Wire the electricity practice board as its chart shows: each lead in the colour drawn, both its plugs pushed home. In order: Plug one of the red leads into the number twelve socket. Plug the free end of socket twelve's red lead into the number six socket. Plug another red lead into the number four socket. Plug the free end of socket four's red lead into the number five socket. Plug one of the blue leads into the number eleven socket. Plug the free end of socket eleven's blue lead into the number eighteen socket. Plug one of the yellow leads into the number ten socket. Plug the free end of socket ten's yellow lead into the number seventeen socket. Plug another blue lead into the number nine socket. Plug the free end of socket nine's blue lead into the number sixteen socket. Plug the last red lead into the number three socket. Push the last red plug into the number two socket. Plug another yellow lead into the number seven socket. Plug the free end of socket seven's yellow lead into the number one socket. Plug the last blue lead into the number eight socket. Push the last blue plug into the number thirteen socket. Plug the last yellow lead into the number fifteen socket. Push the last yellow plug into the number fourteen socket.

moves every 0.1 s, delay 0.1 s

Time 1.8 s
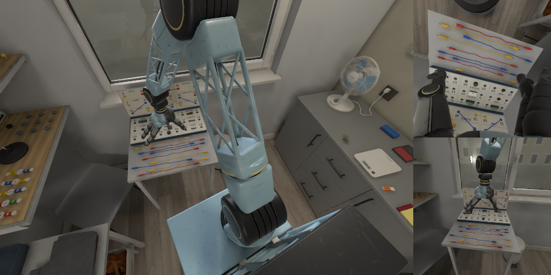C553 R447682396500600500411500454152t500407676i530624658m500590678r470624658e496522345

B522499452
B516499462
R500499499 B509500477
hold
R498499498
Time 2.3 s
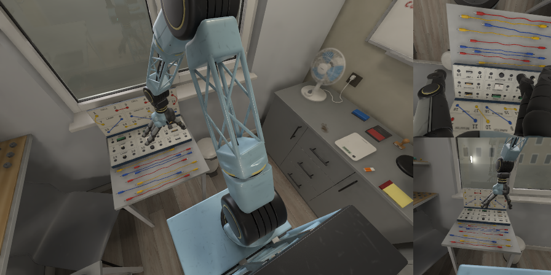C553 R447682396500600499411500455152t500407676i530624658m500590678r470624658e496522345

hold
hold
hold
hold
R494494497500499500500t500503500m500497500
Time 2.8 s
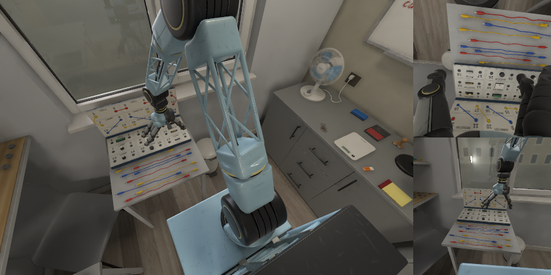C553 R446682396500600500411500455152t500407676i530624658m500590678r470624658e496522345

R486486495500498500500t500507500m500494500
R475474492500496501500t500509500m500491500
R466465490499494501500t500510500m500490500
R460460489499493501500t500510499m500489499
R457460487499493501500t500509499m500489499
